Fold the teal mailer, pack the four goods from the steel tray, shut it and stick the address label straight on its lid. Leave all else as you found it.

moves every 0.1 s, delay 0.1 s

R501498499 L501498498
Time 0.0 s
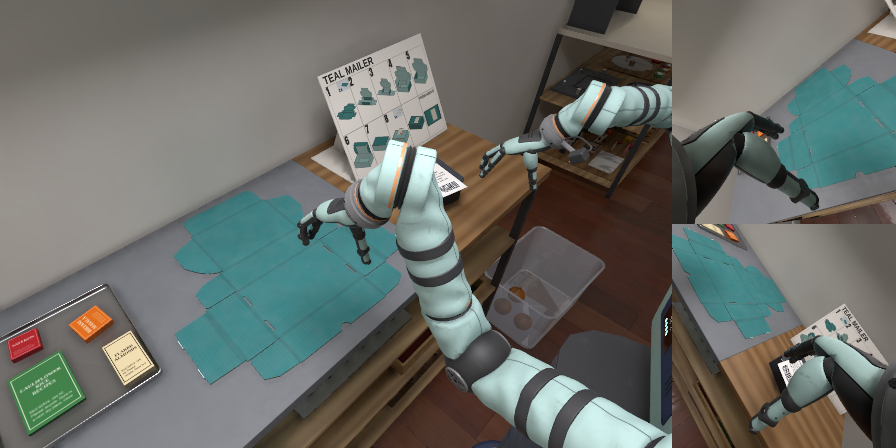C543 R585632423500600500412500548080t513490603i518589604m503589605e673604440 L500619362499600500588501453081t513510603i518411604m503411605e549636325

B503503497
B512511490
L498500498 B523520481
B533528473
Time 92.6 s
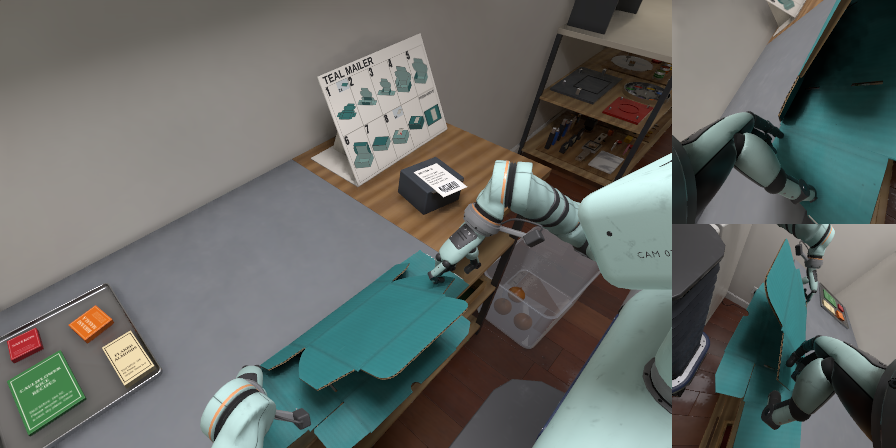C543 R553654377513599504407514467025t513513590i513565592m505537562e627648399 L467678328500600501526501404052t514505604i513418606m505463563e472651234

R499496501500501500500
R497493503500503500500
R494488504500508501500
R492483505500512501500 Lt499498500
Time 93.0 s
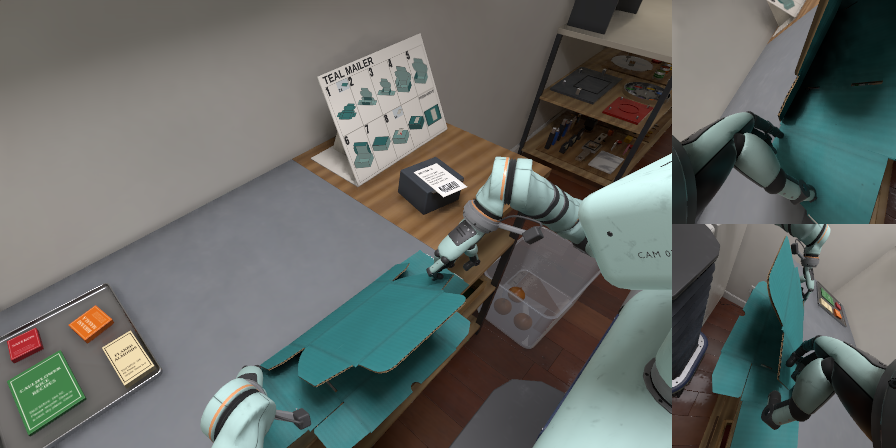C543 R552651378513599503405513473025t513513590i513565592m505537562e626645401 L467678328500600501526501404052t514505604i513418606m505463563e471651234

R490480507500515501500i500501500
R489480508500516502500e490484511 Lt499498500
R487481509500516502500 Li502511502
R485483510500516502500
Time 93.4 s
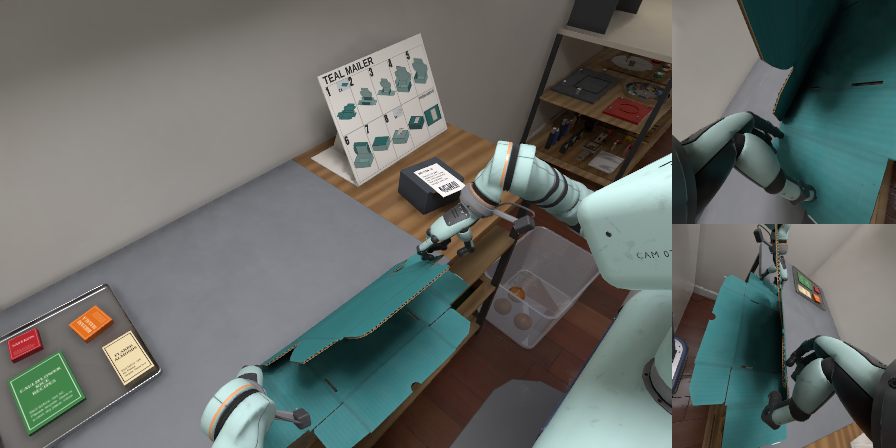C543 R547643382511599500401511496026t513513590i513566592m505537562e622637406 L467678328500600501527501404052t513505604i513418606m505463563e471651234

R483485512500516502500 L500503498
R482486514501517502500i500499499e485488506 Lt498498500
R481488515501517502500
R480491516501516502500 L501504497t499499500
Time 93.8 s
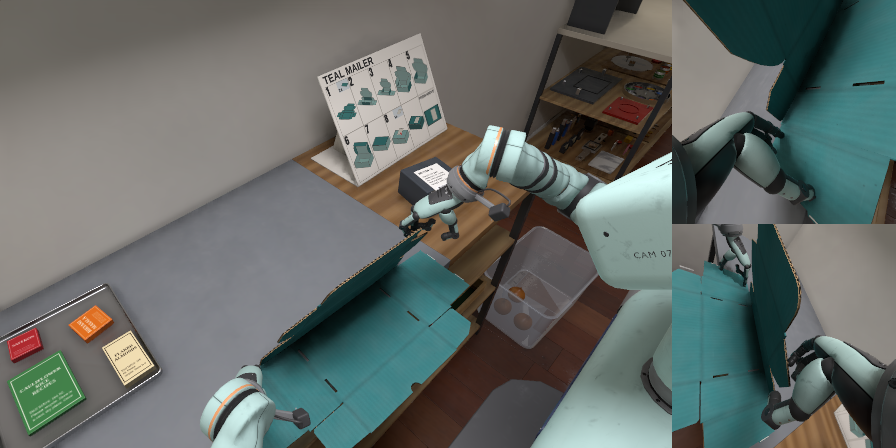C543 R539637388509600498403509521026t513513590i513566591m505537562e616630409 L467678328500600501527501404050t513504604i513418606m505463563e471651234

R479493516501516502500 Lt500499500
R479495516501516502500 Lt501499500
R480497516501513502500e483501499 L501504498i500510501
R481499516501508502500 Lt502500500
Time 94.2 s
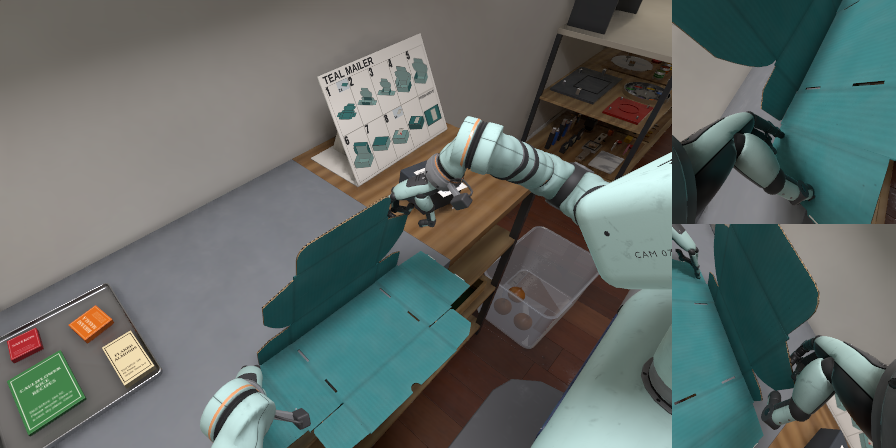C543 R529636396506600497410507543026t513513590i513566591m505537562e609627410 L467678328500600501527501404050t513503603i513418606m505463563e471651234

R483500514501505501500 Lt503500500
R486501512501504500500
R489501510 Lt504500500
R492500507500502500500 Lt504500500
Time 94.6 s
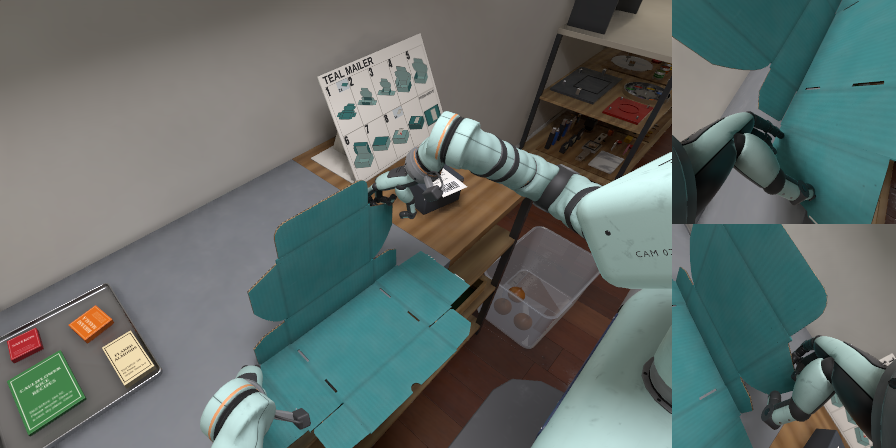C543 R523636402505600497413506548026t513513590i513566591m505537562e603627409 L467678328500600501526502404050t514503603i513418606m505463563e472651234

R496499504
R499499501 Lt504500500
hold
hold
hold
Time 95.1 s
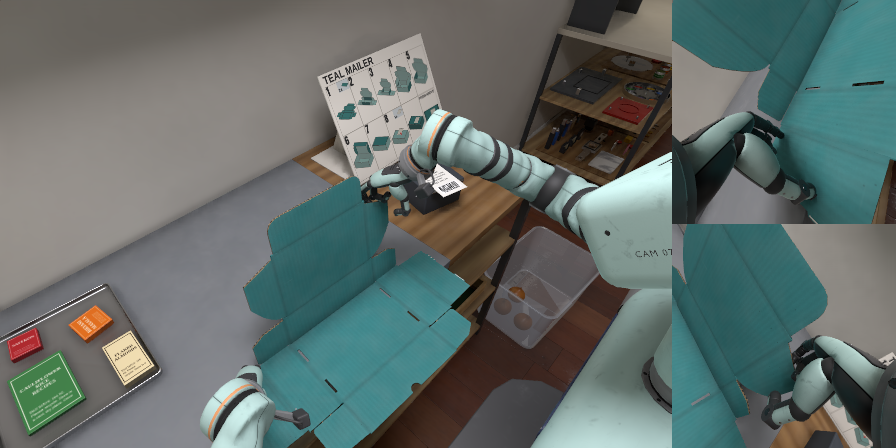C543 R522636403505600496413506549026t513513590i513566591m505537562e602627409 L467678328500600501526501403050t515504603i513419605m505463563e471651234

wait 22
Li500511501
hold
hold
Li500510502
hold
hold
Ri500500501
hold
R502499498
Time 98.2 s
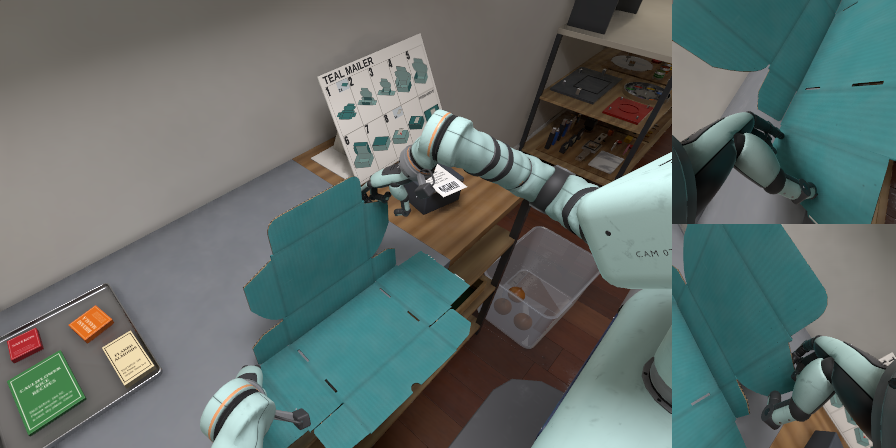C543 R522636403505600496413506549026t513513590i513566592m505537562e602628409 L467678328500600501526502403050t516504603i513419606m505463563e472651234

R506498494
R510497490501499500500
R513496487500498500500e508500501
R515496484499495499500
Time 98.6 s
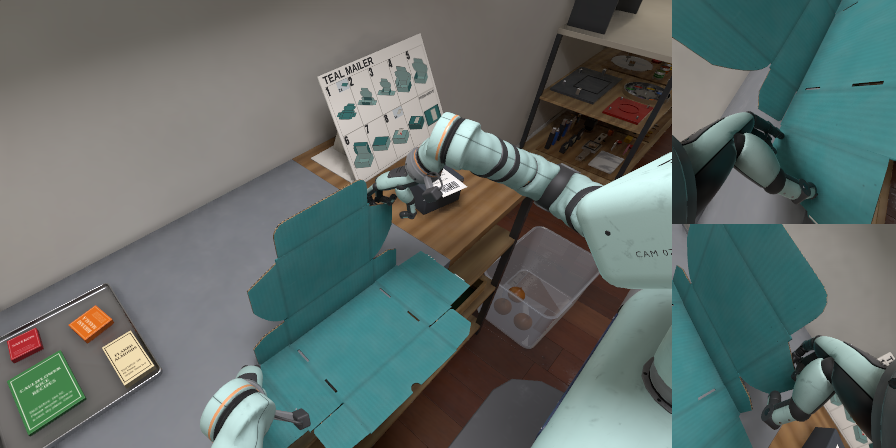C543 R526636400505600497412506548026t513513590i513566592m505537562e606627410 L467678328500600502526502403050t516504603i513419606m505463563e471651234

R516498483499493499500i500499499
R518500482499490499500
R519501481499487498500
R519502481500484498500e512509497
